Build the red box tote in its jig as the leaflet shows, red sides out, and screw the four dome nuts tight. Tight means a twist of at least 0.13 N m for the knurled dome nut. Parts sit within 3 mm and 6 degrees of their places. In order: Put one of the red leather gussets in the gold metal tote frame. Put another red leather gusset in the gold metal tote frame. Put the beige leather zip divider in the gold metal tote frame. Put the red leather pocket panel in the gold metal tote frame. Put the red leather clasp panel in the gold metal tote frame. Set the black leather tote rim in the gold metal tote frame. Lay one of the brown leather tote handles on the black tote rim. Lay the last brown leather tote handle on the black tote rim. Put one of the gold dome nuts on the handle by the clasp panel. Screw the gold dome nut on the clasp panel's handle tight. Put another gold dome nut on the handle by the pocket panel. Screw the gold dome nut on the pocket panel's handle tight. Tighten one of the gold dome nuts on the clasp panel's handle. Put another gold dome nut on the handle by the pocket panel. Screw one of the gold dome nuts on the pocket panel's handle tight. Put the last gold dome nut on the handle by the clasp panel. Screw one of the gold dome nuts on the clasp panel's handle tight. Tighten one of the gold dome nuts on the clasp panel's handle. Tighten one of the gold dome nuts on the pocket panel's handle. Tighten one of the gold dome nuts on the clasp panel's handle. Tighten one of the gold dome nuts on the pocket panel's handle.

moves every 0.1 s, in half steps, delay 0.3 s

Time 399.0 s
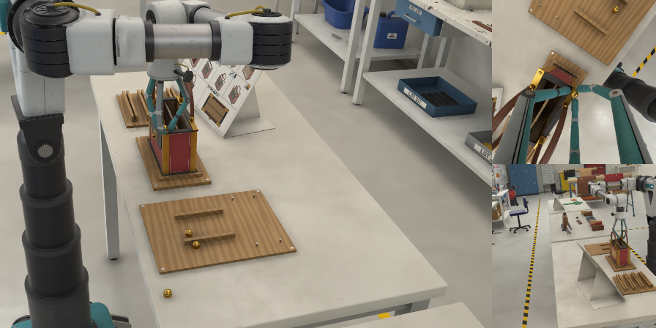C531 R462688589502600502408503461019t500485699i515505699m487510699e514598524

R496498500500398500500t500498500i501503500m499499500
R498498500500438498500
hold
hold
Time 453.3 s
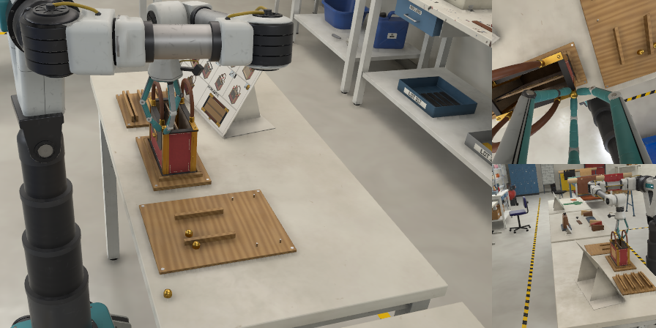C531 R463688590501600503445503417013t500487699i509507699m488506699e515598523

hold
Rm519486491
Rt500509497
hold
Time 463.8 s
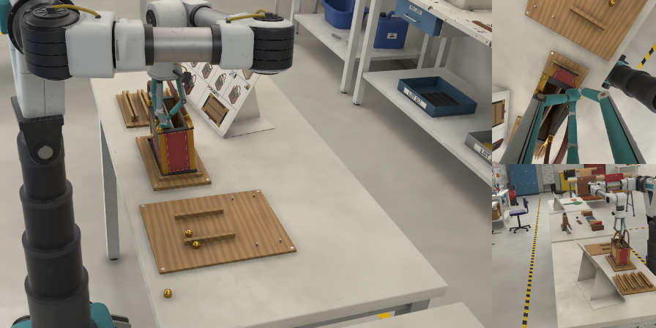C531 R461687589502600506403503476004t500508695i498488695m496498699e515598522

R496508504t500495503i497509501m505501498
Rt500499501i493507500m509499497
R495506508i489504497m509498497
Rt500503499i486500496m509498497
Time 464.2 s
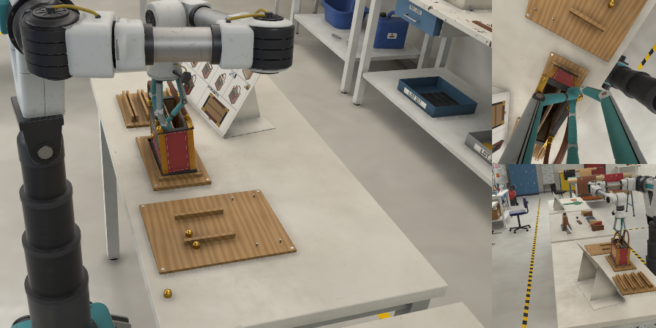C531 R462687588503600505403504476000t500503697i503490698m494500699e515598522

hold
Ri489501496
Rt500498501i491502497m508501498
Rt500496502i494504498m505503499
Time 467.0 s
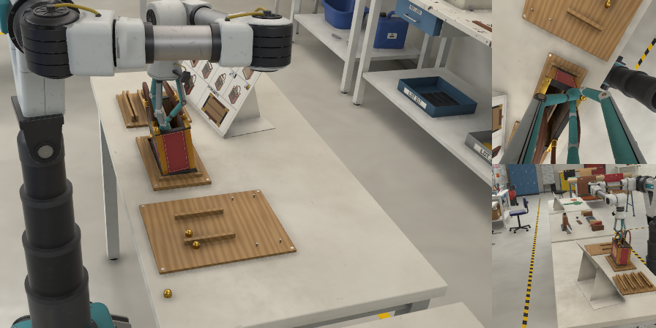C531 R461688589502600502402503478002t500507696i499490696m495500700e515599524

Rt500492503i501510503m502502500
Rt500494503i499509502m505500499
hold
Rt500503499i489503497m514495494
Rt500501500i493505499m510497496
hold
Rt500499501i494504500
hold
hold
Rt500500501i493504499m510496496
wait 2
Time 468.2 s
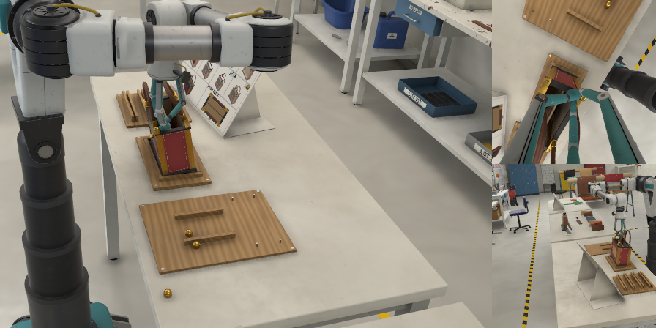C531 R461688589502600502402503478002t500509696i497491697m496501699e515598524

R498498500t500499500
R500496498
R502494496
R502492496
R502494498
R502496500
R504498502t500500501i493503498m511495495
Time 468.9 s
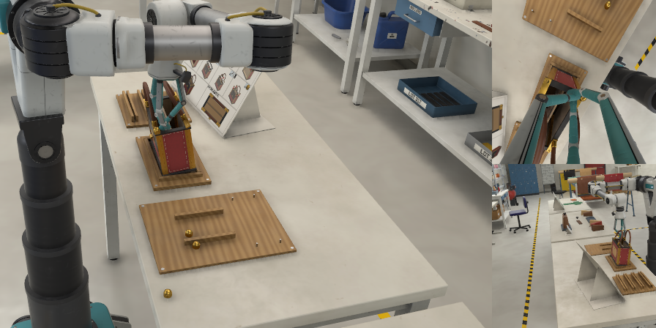C531 R462687589502600502402503478002t500509696i497491697m496501700e515598523

R504498502t500488504i505510503m501501500
R506498504
R504498504t500488503
R504498504
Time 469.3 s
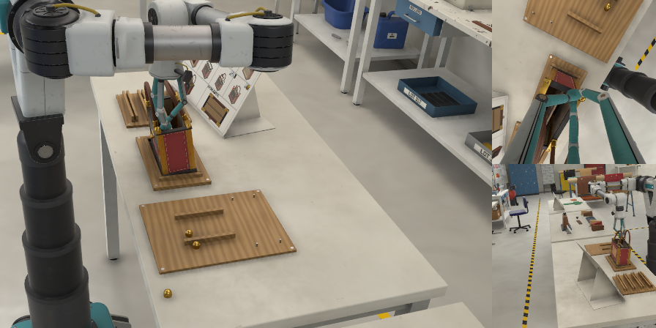C531 R462687588502600502402503478002t500510696i497491697m496501700e515598522

R504498504i504511503
R504498504
R504498504
R504498504
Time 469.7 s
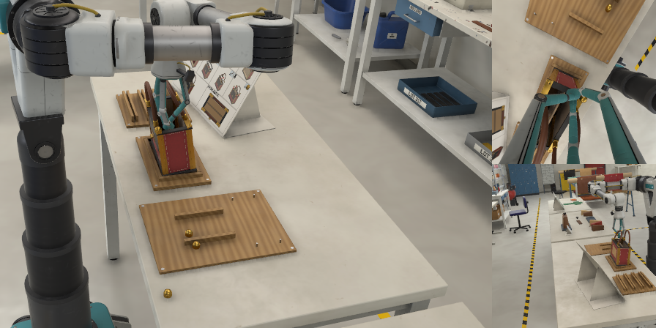C531 R464687588502600502402503478002t500507696i498490696m495500700e515598522

R506498504
hold
R504498502
R504498502
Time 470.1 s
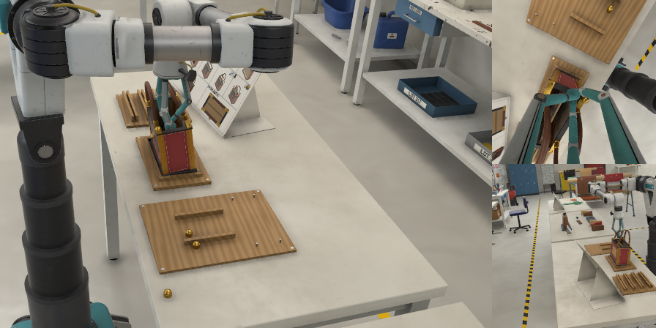C531 R465687589502600502402503478002t500507696i498490696m495500700e515598521

R504498504
hold
R500498502
hold
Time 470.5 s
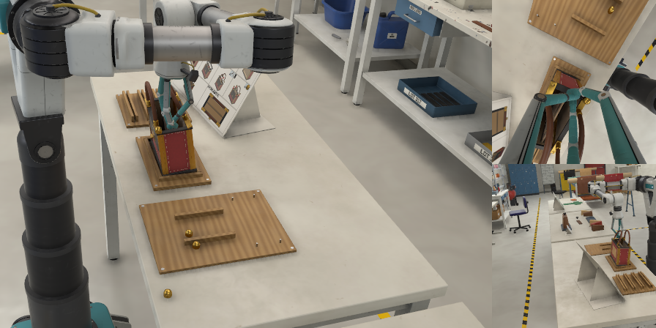C531 R466687589502600502402503478002t500507696i498490696m495500700e515598520

hold
hold
hold
hold
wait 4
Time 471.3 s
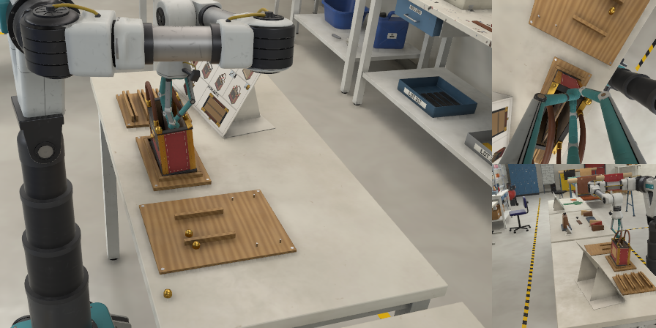C531 R467687589502600502402503478002t500507696i498490696m495500700e515598520

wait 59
R498498498i506509504
R500496494t500486504i509511504m499503500
R503496486t500481504i514514504m494506500
R509494479t500478503i517516503m492508499
R514496471t500479503i514520504
R520494465i512522506e505490450
R529496460
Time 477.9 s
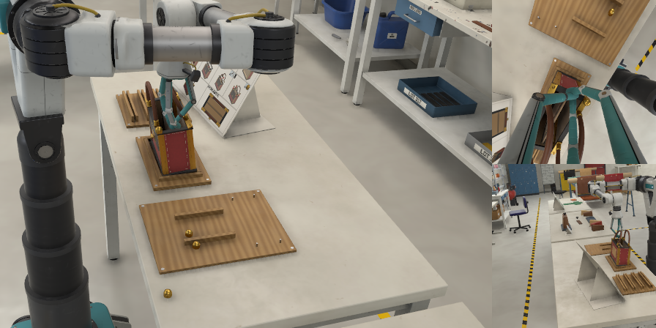C531 R467686588502600502402503478005t500503696i501487694m490503700e515598519

R537494461
R548496471
R555496484500498500500i500501500
R558496500500494500500
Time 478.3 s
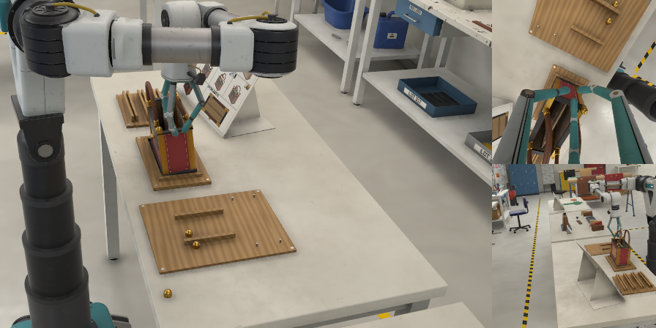C531 R471686582502600502402503478019t500484699i514507699m486508699e516596512

R559498512500490500500
R557498520498488498500
R558498524498488498500
R556498526500488498500
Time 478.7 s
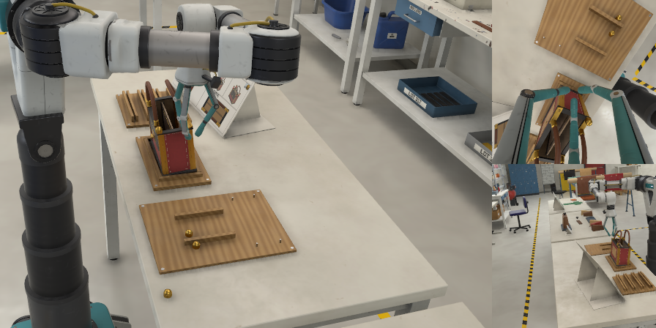C531 R480685580502600502403502477019t500484699i514508699m486508699e516596504

R556498524500488500500
R556500524500488500500
R558498524500488500500t500496500i503502500m496502500
R556500526500488498500t500491500i508505500m491505500
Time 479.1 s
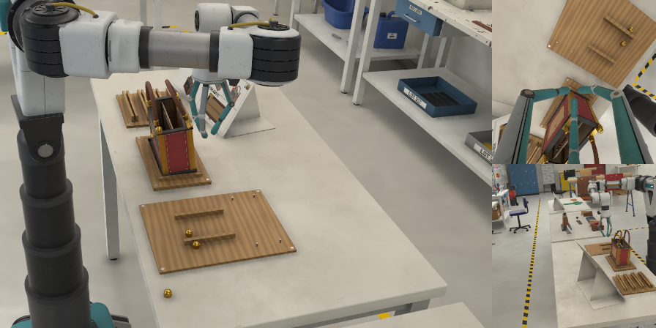C531 R490685583502600501405502470019t500484699i514508699m486508699e516596503

R554500528502488498500t500486500i513507500m487507500
R548502535502486498500t500484500i515509500m485508500e501500518
R543504541502486498500t500483500i516509500m485509500
R531508550500486498500t500483500i515509500m485509500
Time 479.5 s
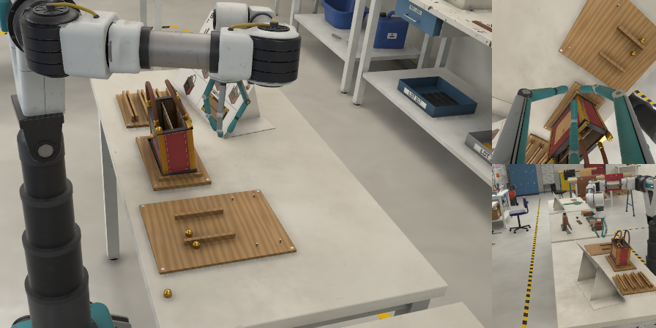C531 R500686587502600501407502464032t500477699i519511699m481511699e516597504

R520510557500488500500t500483500i515509500m485509500
R506514560500488500500t500483500i515509500m484509500
R494516561500488500500t500483500i516509500m484509500
R484518559500488498500t500483500i516509500m484509500
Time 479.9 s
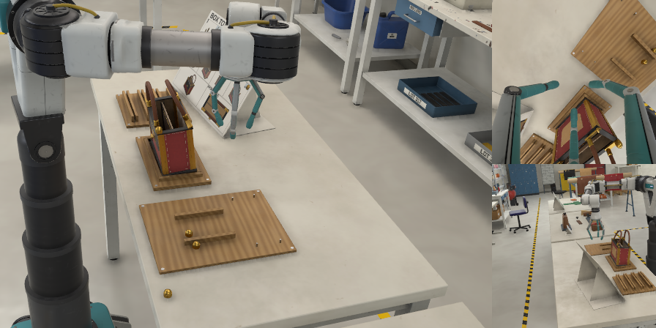C531 R507687594502600502410503456076t500455699i538522699m462522699e516597508

R478518558502488498500t500483500i516509500m485509500
R476518556502490498500t500483500i515509500m485509500
R474518556t500484500i514508500m486508500
R474518558500496500500
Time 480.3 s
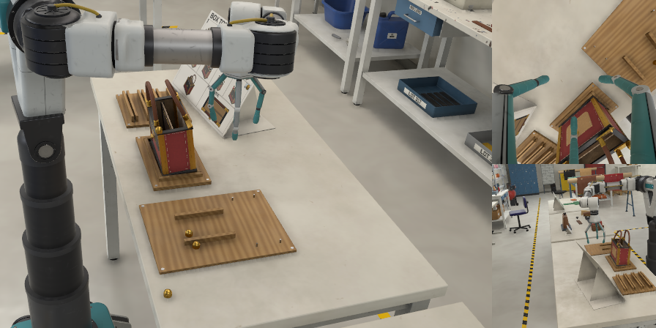C531 R507690604502600502413502450122t500433699i558534700m442534699e515599518

R472518558t500495500
R472520558
R472522556
R474526554
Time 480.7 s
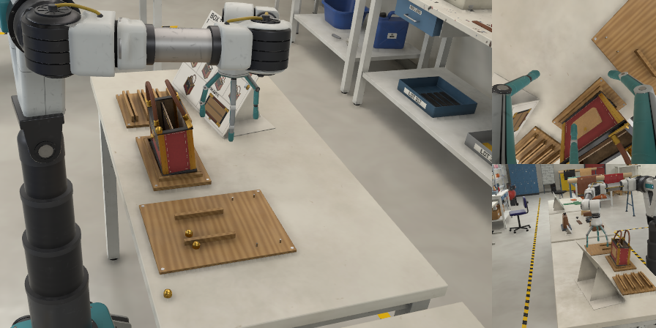C531 R504693613502600502415502447158t500414699i574543700m426543700e514602527

R475528552
R475534548
R475538544
R476546538
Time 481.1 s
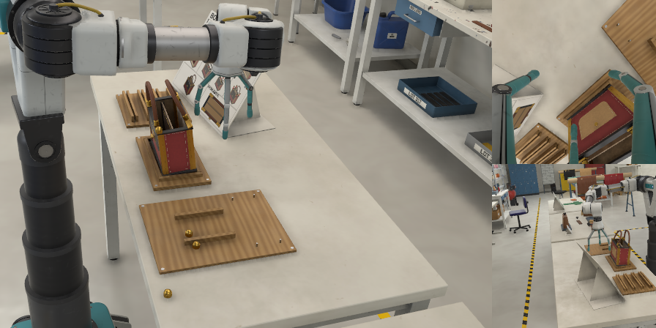C531 R500697622501600502415502447159t500414700i574543700m426543700e511605537

R478548532
R478554526
R479556519
R483554515
